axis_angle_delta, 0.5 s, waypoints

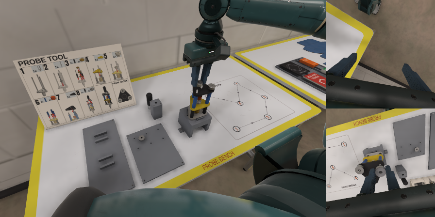R 413 -313 1070, -1 1 -100, 2 100 1, 24. L 278 360 967, 0 -1 -100, -29 96 -1, 110. Base. Head -26 46. Camera 102 -35 1355, 63 -30 -72, -43 -90 0

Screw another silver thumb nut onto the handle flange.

right position: 0.1 -0.3 -1.4; rotation: -0.89 -0.38 -0.24 0.3; gripper: 0.0
left position: 0.0 0.0 0.0
base: 0.0 0.0 0.0
